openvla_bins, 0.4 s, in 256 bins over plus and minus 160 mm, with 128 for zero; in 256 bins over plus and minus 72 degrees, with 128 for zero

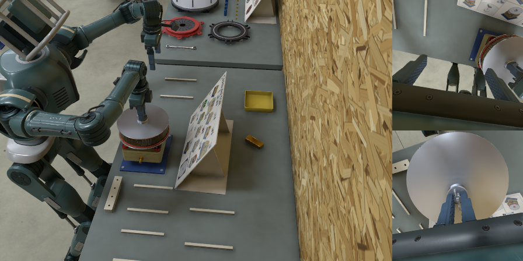R -205 -58 1516, 1 73 69, 15 -68 72, 13. L -161 -285 1578, 1 73 68, -10 68 -72, 110. Base. Camera 2019, -1 -73 -68

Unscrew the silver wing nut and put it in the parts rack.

128 128 128 127 70 73 0 128 128 128 128 128 128 255 128 128 128
